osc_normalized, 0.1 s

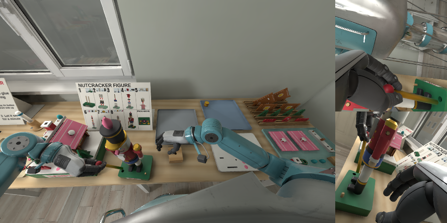R 310 -67 143, -5 35 -93, 61 75 25, 30, tips 15 24 125, 24 69 126, 7 70 125. L 313 191 163, 15 -54 -82, 77 59 -25, 2, tips 15 -38 124, 24 -55 125, 6 -55 126. Base. Head -16 48. Camera 111 -22 623, 64 -18 -74, -28 -96 0

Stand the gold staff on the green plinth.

[0.000, 0.000, 0.000, 0.000, 0.000, 0.000, 0.36, 0.000, 0.000, 0.000, 0.000, 0.000, 0.000, 0.000, 0.000, 0.000, -0.002, 0.004, -0.020, -0.003, 0.043, -0.027, 1.00, 0.000, 0.000, 0.000, 0.000, 0.000, 0.000, 0.000, 0.000, 0.000, 0.000, 0.000, 0.000, 0.000, 0.000]
